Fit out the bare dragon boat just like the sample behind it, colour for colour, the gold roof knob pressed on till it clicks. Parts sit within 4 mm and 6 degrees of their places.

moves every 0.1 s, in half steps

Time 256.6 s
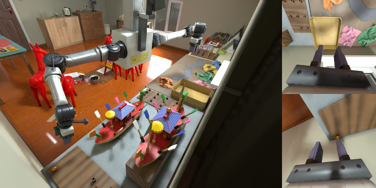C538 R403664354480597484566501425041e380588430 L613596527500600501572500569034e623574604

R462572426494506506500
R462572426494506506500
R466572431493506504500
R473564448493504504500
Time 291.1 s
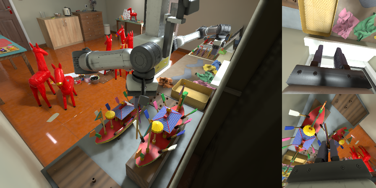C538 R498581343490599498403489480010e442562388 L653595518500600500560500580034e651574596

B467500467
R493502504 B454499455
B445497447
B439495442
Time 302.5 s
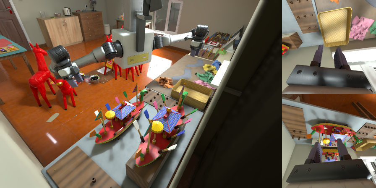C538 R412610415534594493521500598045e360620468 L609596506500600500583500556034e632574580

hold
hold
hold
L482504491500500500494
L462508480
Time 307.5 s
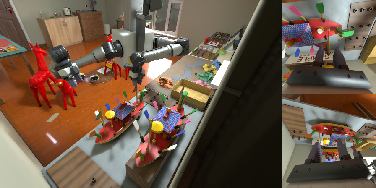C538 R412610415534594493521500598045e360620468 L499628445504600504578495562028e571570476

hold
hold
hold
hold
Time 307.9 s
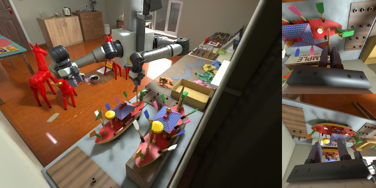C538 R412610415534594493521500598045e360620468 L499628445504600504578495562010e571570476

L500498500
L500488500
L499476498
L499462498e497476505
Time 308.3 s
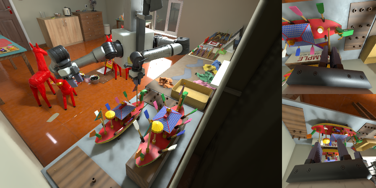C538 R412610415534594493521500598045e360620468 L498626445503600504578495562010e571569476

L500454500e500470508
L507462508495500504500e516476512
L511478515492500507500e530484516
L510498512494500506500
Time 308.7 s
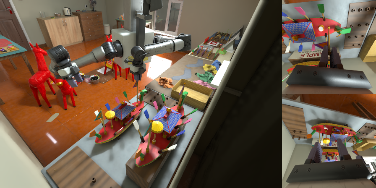C538 R412610415534594493521500598045e360620468 L499619446502600502578498562010e574563478

L504514505
L500516500
L498510501
L500506500
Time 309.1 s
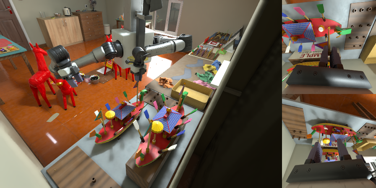C538 R412610415534594493521500598045e360620468 L500621447500600500578500562010e575565478

hold
hold
hold
L500502500
L500504500502498499500
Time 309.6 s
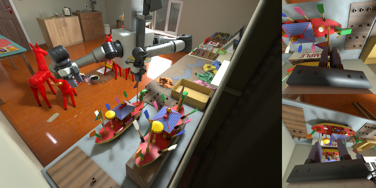C538 R412610415534594493521500598045e360620468 L500621447500600500578500562010e575565478

L500506500
hold
L500502500
hold
hold
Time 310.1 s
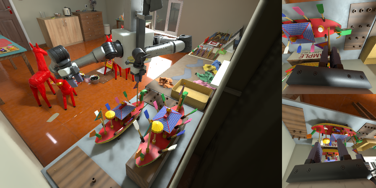C538 R412610415534594493521500598045e360620468 L500622447500600501578499563010e575566478

L502502499
hold
L501504497
L499506498
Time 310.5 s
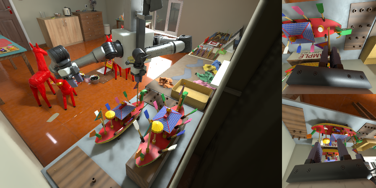C538 R412610415534594493521500598045e360620468 L500623446500600501578499563010e575566478

L500508500
L500508500
L500508500
L500510500
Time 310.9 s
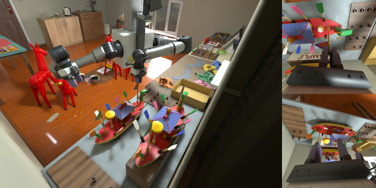C538 R412610415534594493521500598045e360620468 L500624446500600501578499563010e575567478

L500510500498500501500
L500510500
L500510500498500501500
L500512500499500503500
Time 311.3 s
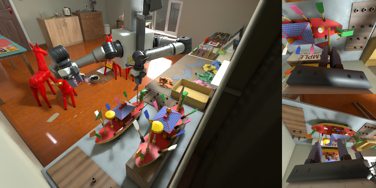C538 R412610415534594493521500598045e360620468 L500627446500600500578501563010e575568478

L500510500
L500510500498500501500
L500508500
hold
hold
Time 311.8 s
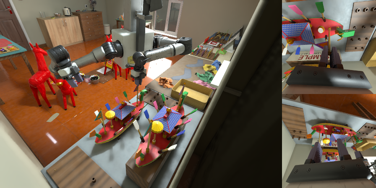C538 R412610415534594493521500598045e360620468 L500628446499600499578502563010e576569478

L500500500
hold
hold
hold
L500500500500500500530
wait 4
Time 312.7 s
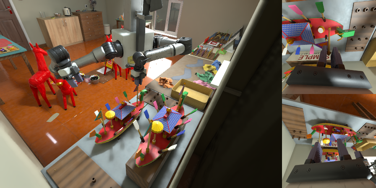C538 R412610415534594493521500598045e360620468 L500628446499600499578502563020e576569478

hold
hold
hold
L500498500
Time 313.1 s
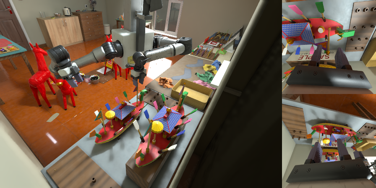C538 R412610415534594493521500598045e360620468 L500628446499600499578502563040e576569478

L500492500
L500482500
L500472500
L506460505500506500500
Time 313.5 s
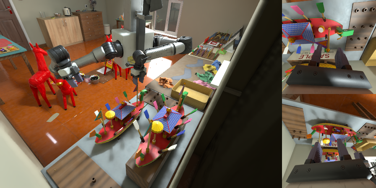C538 R412610415534594493521500598045e360620468 L500625446499600499578502563040e576567478

L517448520497516499500
L533444540497526497500
L551454564497534497500
L564466579497538497500
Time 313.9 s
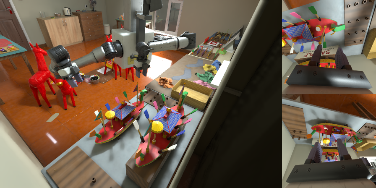C538 R412610415534594493521500598045e360620468 L507614454500600496588502548040e583562483

L568470586494538495500
L565472582495536497500e570478558
L556476573497532497500
L546480559499526496500
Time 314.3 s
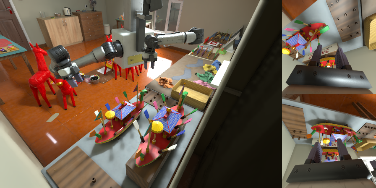C538 R412610415534594493521500598045e360620468 L520608472501600492597501524040e599557495

L534484544499520498500
L523490528499514498500
L510496514
hold
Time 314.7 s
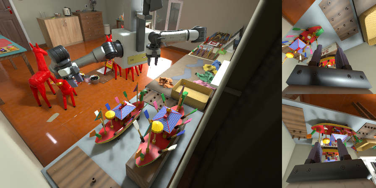C538 R412610415534594493521500598045e360620468 L525606478501600491599500513040e604557501

hold
hold
hold
hold
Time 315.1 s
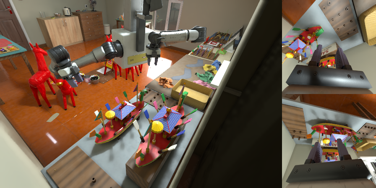C538 R412610415534594493521500598045e360620468 L525606478502600491599500513040e604557501

hold
hold
hold
hold
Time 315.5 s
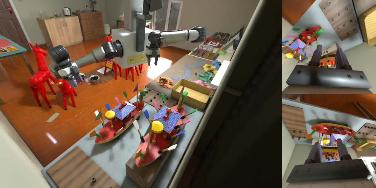C538 R412610415534594493521500598045e360620468 L525606478502600491599500513040e604557501

done
